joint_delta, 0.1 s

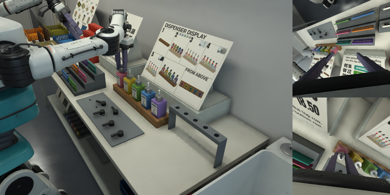R joints 89 7 -82 49 -95 95 36, 598 -76 955, 0 1 -100, 9 -100 -1, 31. L joints 92 55 -74 91 -67 74 -164, 540 174 1090, 21 -60 -77, 41 77 -48, 128. Torso joints 364. Base. Camera -177 -895 1445, 66 55 -51, 64 -77 0

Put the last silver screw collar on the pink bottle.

R497503503507496500728490 B500500500
